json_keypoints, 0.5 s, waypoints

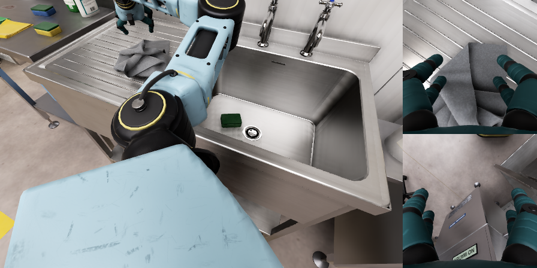R 418 -242 1033, 0 0 -100, 0 100 0, 112, tips 19 -66 131, 19 66 131, -19 66 131, -19 -66 131. L 102 825 1006, 12 63 -77, 98 -19 0, 74, tips 19 45 131, 19 -45 131, -19 -45 131, -19 45 131. Camera 77 71 1300, 20 56 -80, 94 -34 0
{"right": {"points": [418.2, -241.5, 1153.3, 417.9, -307.5, 1033.4, 417.9, -175.8, 1033.2], "thumb": [18.6, -65.9, 131.1], "index": [18.6, 65.8, 131.2], "middle": [-18.6, 65.8, 131.2], "ring": [-18.6, -65.8, 131.2]}, "left": {"points": [87.1, 749.7, 1098.3, 147.9, 816.4, 1006.3, 55.2, 834.4, 1006.4], "thumb": [18.7, 45.3, 131.1], "index": [18.6, -45.2, 131.4], "middle": [-18.6, -45.3, 131.4], "ring": [-18.6, 45.3, 131.3]}}

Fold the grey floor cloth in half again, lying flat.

{"right": {"points": [418.2, -241.5, 1153.3, 417.9, -307.4, 1033.3, 417.9, -175.7, 1033.3], "thumb": [18.6, -65.8, 131.2], "index": [18.6, 65.7, 131.2], "middle": [-18.6, 65.7, 131.2], "ring": [-18.6, -65.7, 131.2]}, "left": {"points": [89.2, 759.5, 1071.5, 135.1, 832.7, 981.5, 67.8, 843.0, 981.3], "thumb": [18.7, 31.7, 131.0], "index": [18.6, -29.6, 131.3], "middle": [-18.6, -29.8, 131.4], "ring": [-18.6, 29.4, 131.2]}}
